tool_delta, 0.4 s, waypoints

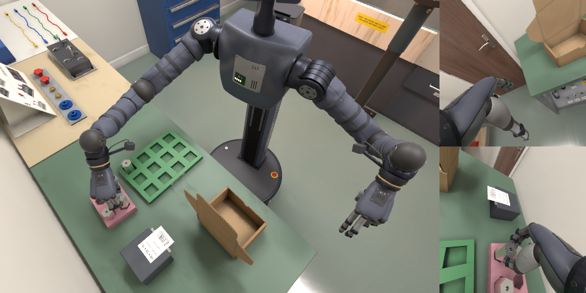R -339 802 334, 0 100 0, 19 0 -98, 24, tips 16 26 124, 24 67 126, 6 64 125, -10 43 55, -22 42 51. L 393 707 246, 0 100 0, 57 0 82, 96, tips 15 12 123, 24 -105 124, 6 -106 125, -10 -40 66, -21 -39 60. Base. Camera 896, 1 82 57, 100 -1 0

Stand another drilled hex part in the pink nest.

R497500508500500510485t502522493i498484495m500493497r500500500l501500501 L500500500t500500500i499500500m500500500r500500500l500500500 B500500499
